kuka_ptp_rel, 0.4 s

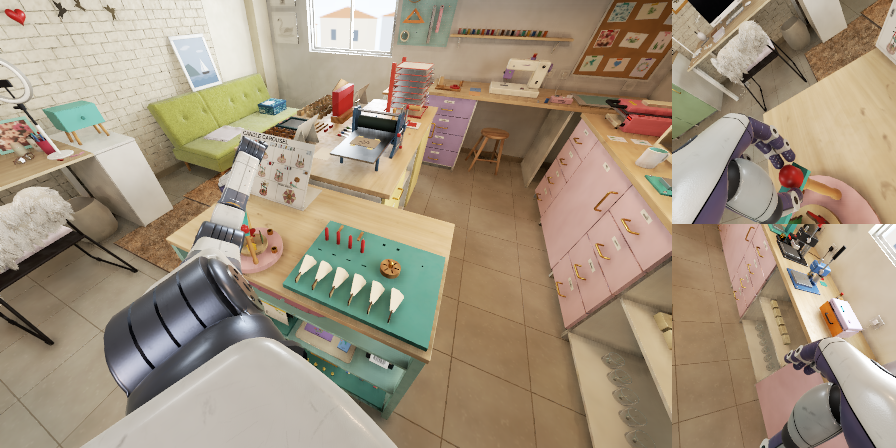R joints 102 40 -82 118 -112 102 -90, 514 -137 423, 0 0 -100, 96 -29 0, 96, tips 15 -12 123, 21 106 124, 4 106 125, -13 107 122, -28 104 102. L joints 14 55 36 59 -4 -95 71, 290 843 202, 1 0 -100, 57 -82 1, 28, tips 15 -25 124, 24 -68 126, 6 -69 125, -10 -40 65, -21 -39 59. Torso joints 822. Head 51 42. Camera 103 65 720, 47 58 -67, 77 -63 0

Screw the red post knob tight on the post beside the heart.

L: PTP_REL {A1 22.91, A2 2.29, A3 -11.82, A4 -23.01, A5 -9.50, A6 -3.11, A7 18.72}
L: GRIP(28.6)
